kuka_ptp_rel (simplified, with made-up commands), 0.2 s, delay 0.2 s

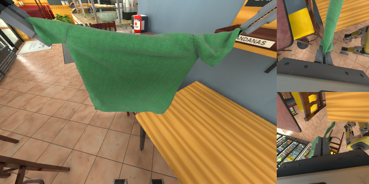R joints 118 69 -69 106 -54 97 -77, 360 -239 486, 25 49 -84, -70 -51 -50, 2. L joints 112 68 -67 111 -57 93 -35, 369 218 460, 24 -49 -83, -97 -6 -25, 4. Torso joints 450. Base. Head 0 45. Camera 121 0 525, 71 0 -71, 0 -100 0

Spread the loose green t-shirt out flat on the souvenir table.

R: GRIP(4.0)
L: GRIP(6.0)
SET_base({forward 0.0, left 0.0, turn_left -7.39})
